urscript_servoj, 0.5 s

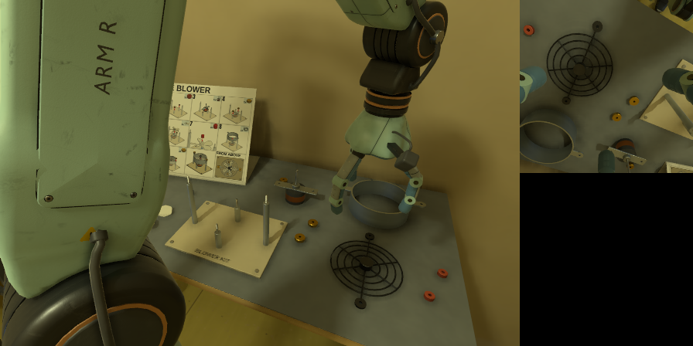R joints 30 5 116 5 52 -120, 334 -191 227, -1 1 -100, 7 100 1, 110, tips 0 -65 147, 53 31 147, -53 31 147. Torso joints 280. Base. Camera -113 -190 526, 78 34 -53, 39 -92 0
servoj([0.5274, 0.0950, 2.0321, 0.0947, 0.9143, -2.0880])
rq_move(58)
set_thumb([0.000, -0.065, 0.147])
set_index([0.053, 0.031, 0.147])
set_middle([-0.053, 0.031, 0.147])
set_torso([0.280])
set_base([0.000, 0.000, 0.0000])

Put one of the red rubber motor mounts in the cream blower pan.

servoj([0.6603, 0.3715, 1.9390, 0.1329, 0.7401, -2.1888])
rq_move(124)
set_thumb([0.000, -0.051, 0.147])
set_index([0.034, 0.020, 0.142])
set_middle([-0.034, 0.020, 0.142])
set_base([0.000, 0.000, 0.0001])
